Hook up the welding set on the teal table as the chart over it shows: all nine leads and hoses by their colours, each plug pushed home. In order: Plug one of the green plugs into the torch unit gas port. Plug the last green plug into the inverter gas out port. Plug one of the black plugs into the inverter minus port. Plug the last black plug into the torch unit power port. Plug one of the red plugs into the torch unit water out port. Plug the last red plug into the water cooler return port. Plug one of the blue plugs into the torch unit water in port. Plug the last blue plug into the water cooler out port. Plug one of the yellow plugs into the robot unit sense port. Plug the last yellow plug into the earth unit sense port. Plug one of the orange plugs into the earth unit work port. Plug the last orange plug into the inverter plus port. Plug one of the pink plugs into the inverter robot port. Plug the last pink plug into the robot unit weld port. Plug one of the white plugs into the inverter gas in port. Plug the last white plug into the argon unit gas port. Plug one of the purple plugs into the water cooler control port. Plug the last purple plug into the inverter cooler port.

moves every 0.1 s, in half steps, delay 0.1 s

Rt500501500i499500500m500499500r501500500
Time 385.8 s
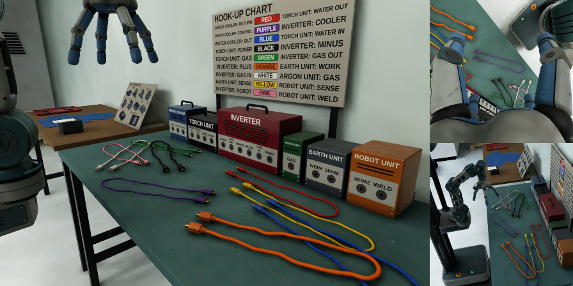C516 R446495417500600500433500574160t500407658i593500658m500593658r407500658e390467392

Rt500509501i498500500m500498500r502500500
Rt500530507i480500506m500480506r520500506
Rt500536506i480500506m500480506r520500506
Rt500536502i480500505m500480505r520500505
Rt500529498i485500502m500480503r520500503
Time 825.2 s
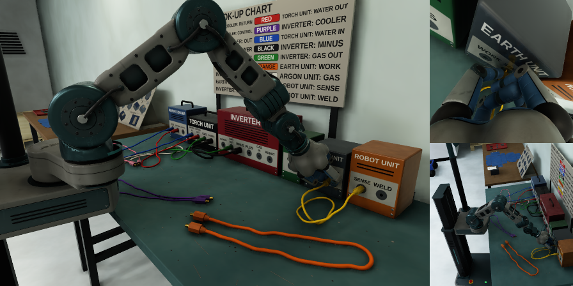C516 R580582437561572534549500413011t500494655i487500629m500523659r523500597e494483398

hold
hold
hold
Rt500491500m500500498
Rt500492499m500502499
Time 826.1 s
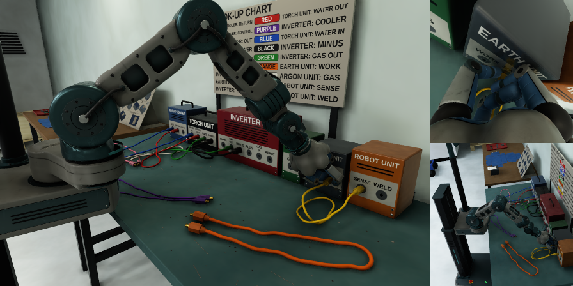C516 R581581437561571534549500413020t500487652i487500629m500526658r523500597e494483398

Rt500478508m500497500
Rt500478507
Rt500479506
R503500517
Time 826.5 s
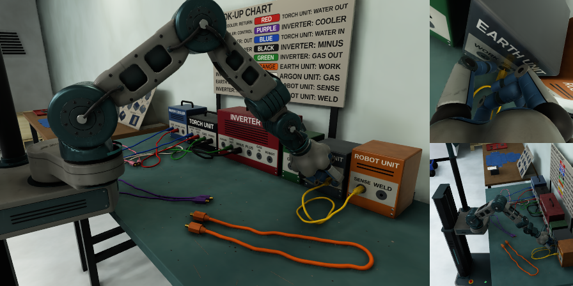C516 R580581435561572534548500413031t500472657i488500629m500523657r523500597e494483397

R504500519t500487504
Rt500492504
Rt500497503
R503498517500496500500t500500503
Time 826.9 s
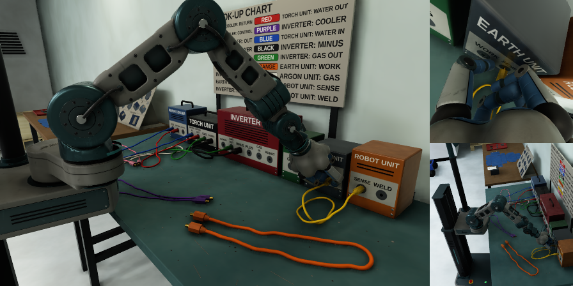C516 R580581435561572534549500413033t500471658i488500630m500522657r523500597e494482397

R499496509499492502500t500500503m500499500
R494494498497486505500t500497503
R490498491496480507500t500495501m500497499
R488506485497478505500t500497499m500496499
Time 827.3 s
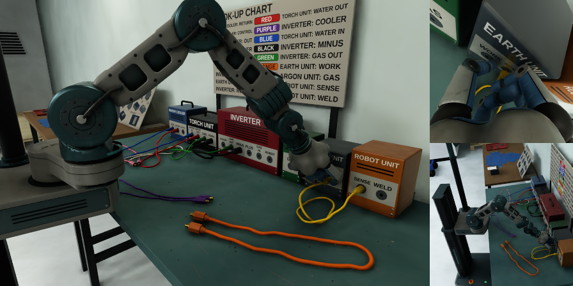C516 R579581436557573537554500416031t500473661i488500630m500524658r523500597e494482396

R490512486500484500500t500500497m500495498
R492510490504492498500t500502498m500495498
R496504495
Rm500498499
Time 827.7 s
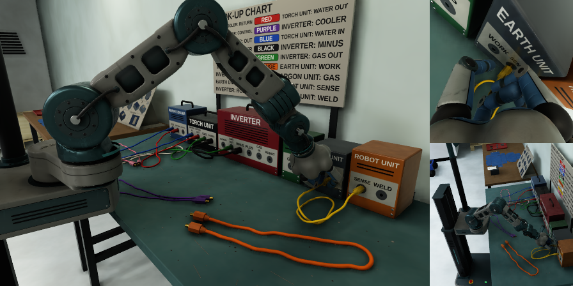C516 R577582434552574542563499423030t500472659i488500630m500521657r523500597e495484391

R500500500m500501500
R498500503m500503501
Rm500504501
Rm500502501
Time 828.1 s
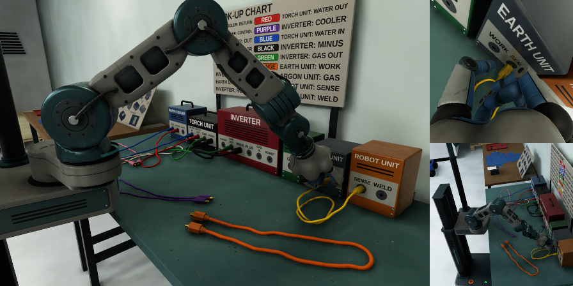C516 R577582434552574543563500423029t500473659i488500630m500521657r523500597e494484391

Rt500501500
Rt500503499
R498500496t500504499
R494502494500498500500
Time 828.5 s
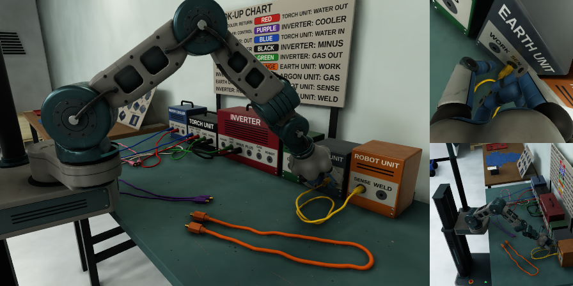C516 R577582434552574543563500423029t500475658i488500630m500523658r523500597e494484391

R493504493t500502500
R493504493
R496502495t500501500
hold
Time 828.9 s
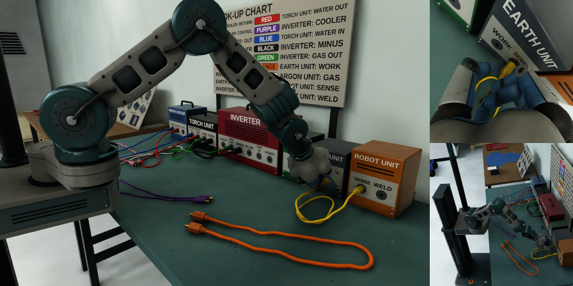C516 R575583432552574543564500423026t500477658i488500630m500523658r523500597e494484389

hold
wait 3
Rt500507501m500495500
Rm500492498
Rt500509500m500491497
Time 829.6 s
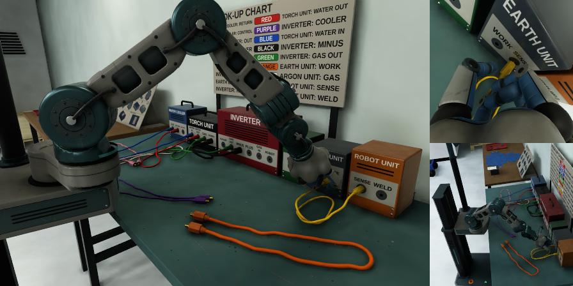C516 R575583432552574543564500423024t500479658i488500630m500522658r523500597e494484389

Rt500508498m500490496
Rt500507498m500490496
Rt500510497
Rt500513495
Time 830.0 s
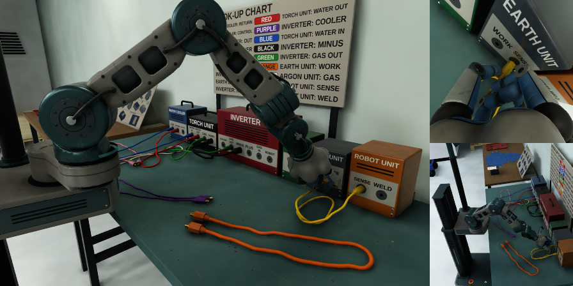C516 R575583432552574543564500423010t500487659i488500630m500516657r523500597e494484389

Rt500515494
Rt500516492
Rt500512492i499500499
Rt500510492
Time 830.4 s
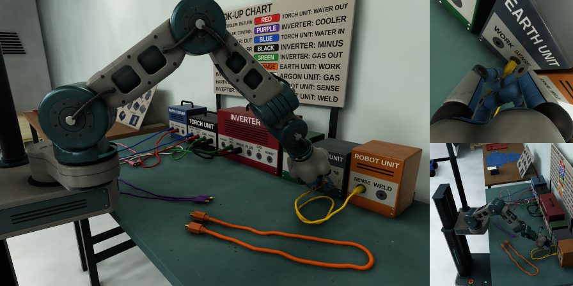C516 R575583432551574543564500423004t500493657i488500630m500516657r523500597e494484389

hold
hold
hold
R504494505
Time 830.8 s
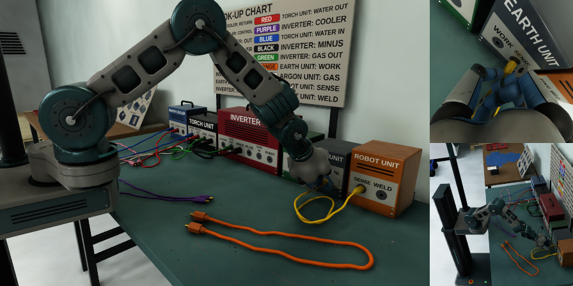C516 R575583432552574543564500423004t500493655i488500630m500517657r523500597e494484389

R504490508
R506490509
R509492511
R511494512
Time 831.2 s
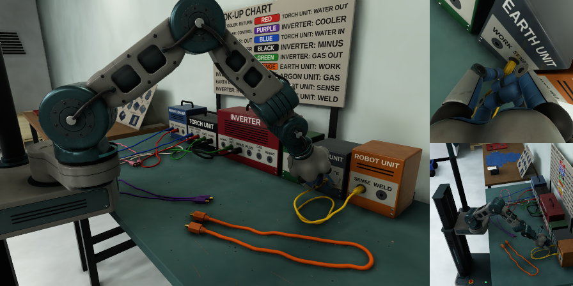C516 R575582432551575542564500423004t500494655i488500630m500517657r523500597e494483390

R512496515
R513496516t500494504
R515494517t500491506
R514494519t500491506
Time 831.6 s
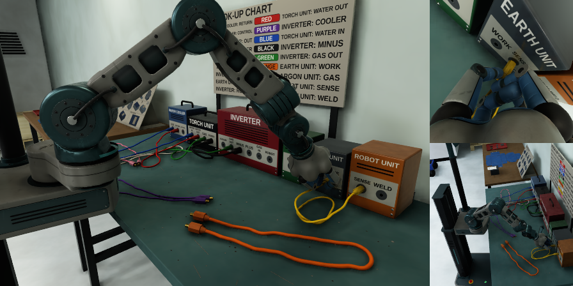C516 R576582432551575542564500423005t500490657i488500630m500515656r523500597e494483390

Rt500494504
Rt500501499
Rt500506496m500496498
Rt500507496
R505496511t500510493
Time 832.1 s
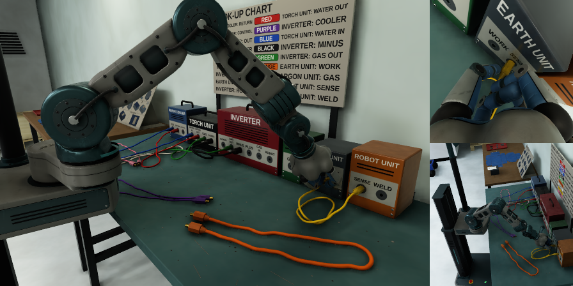C516 R577582433552575542563500422009t500486660i487500629m500514655r523500597e495483391

R503498502t500512492
R502500497t500514491
R505500496t500514492
R504500498t500513495
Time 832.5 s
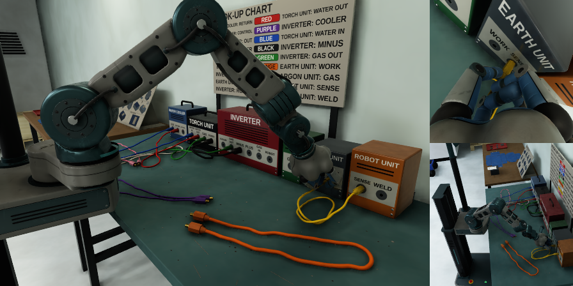C516 R576582433551574543564500423005t500492656i488500629m500515656r523500597e495484390

Rt500511497
R504500498
R507500497
Rt500492499m500506500
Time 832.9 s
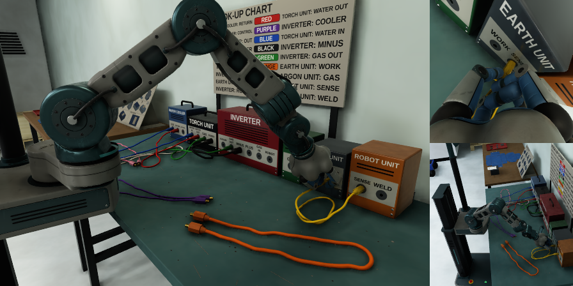C516 R576582433551574543564500424005t500493657i488500630m500517657r523500597e494484390

hold
Rt500492499
R502500501t500493498
Rt500492499m500499500
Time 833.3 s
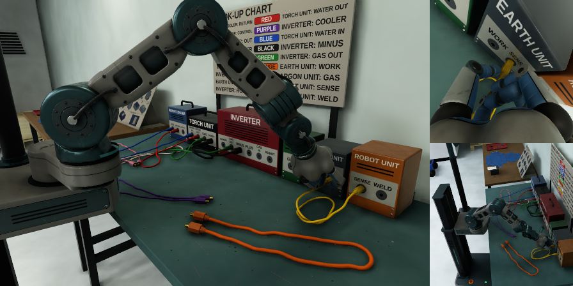C516 R577582432552574543564500423018t500485656i488500629m500522657r523500597e495484389

Rt500493501m500499500
Rt500497502
hold
hold
Rt500500501m500501501
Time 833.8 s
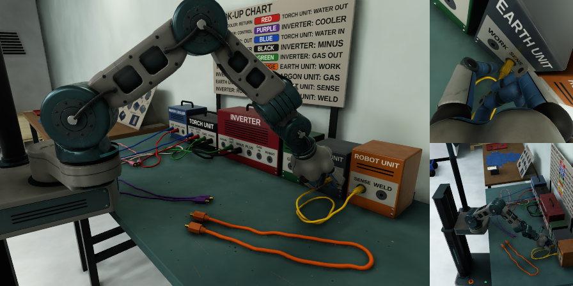C516 R577582432552574543564500423026t500478658i487500629m500522658r523500597e495484389

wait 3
R488484492500498500500
R476466482500494500500
R466460475499482502500e470480463
R465464476499468502500
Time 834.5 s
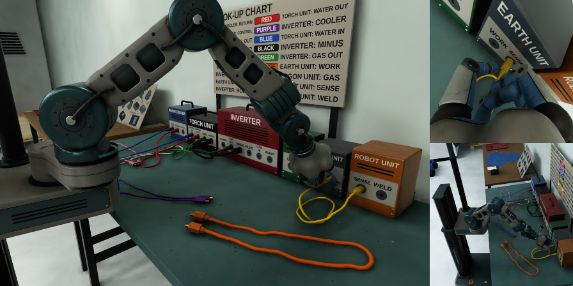C516 R575579430551574544565500424026t500478658i488500629m500523658r523500597e492481387

R462470474499460502500
R458470469499454502500
R449474468499450502500
R444476465499446502500
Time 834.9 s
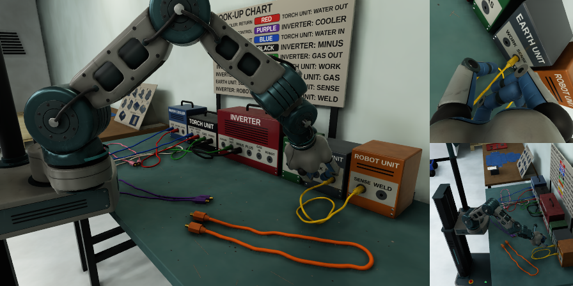C516 R565571424535575556585499447026t500478658i488500629m500523658r523500597e488480376

R437480465498442503500
R433484464498438503500
R428490464499436502500
R425494464499434502500
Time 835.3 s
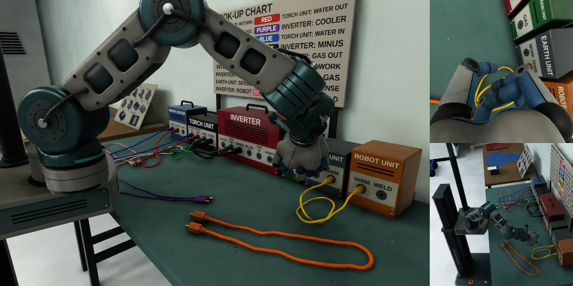C516 R553568418514576563598499480026t500478658i488500629m500523658r523500597e488481369

R423498465497432501500
R422502469496432502500e521532487
R423508472496434502500
R424512470497434501500
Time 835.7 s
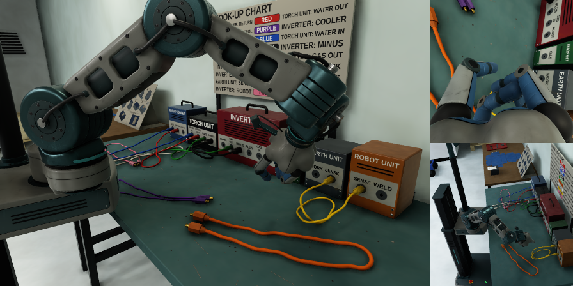C516 R537567411484578561597499526026t500478658i488500629m500523658r523500597e491486365

R426516474497436501500e514506512
R430518479497440501500e508498517
R434520484497446501500e498496518
R439522487498448499500e493502517
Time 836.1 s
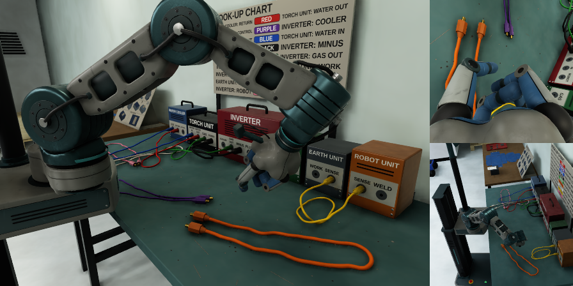C516 R519570404459579545573500568026t500478658i488500629m500523658r523500597e492487367

R446524490498452499500
R453528495498458499500
R460530499497468501500
R469528503497480501500
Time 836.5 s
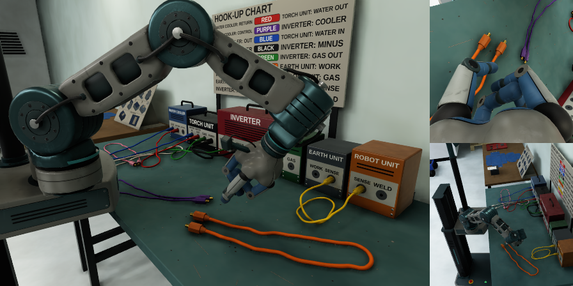C516 R509575402448580531551500586026t500478658i488500629m500523658r523500597e490489369

R483518503498490499500
hold
hold
R500500500500500500500
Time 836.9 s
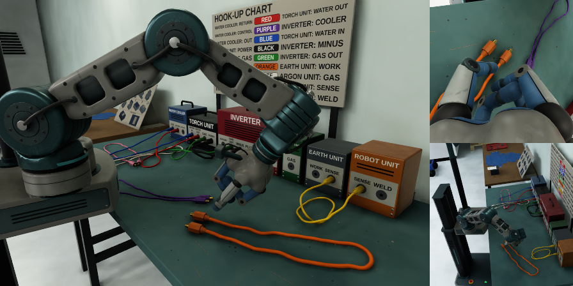C516 R505579402445580525542500591026t500478658i488500629m500523658r523500597e488492370

R500500500
R492504504
R478510512502500501500
R464520517502500504500
R461526519504500508500
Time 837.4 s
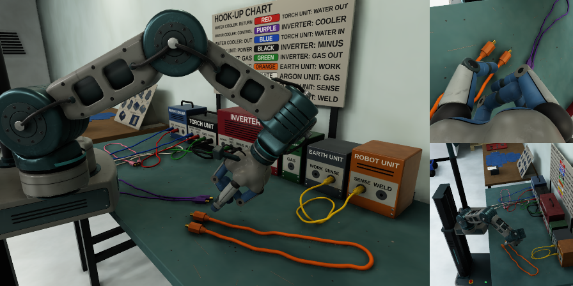C516 R503580403445580525542500591026t500478658i488500629m500523658r523500597e487492371

R466532518505502511500
R471534514505502511500
R478532512505502511500
R483528508504500508500
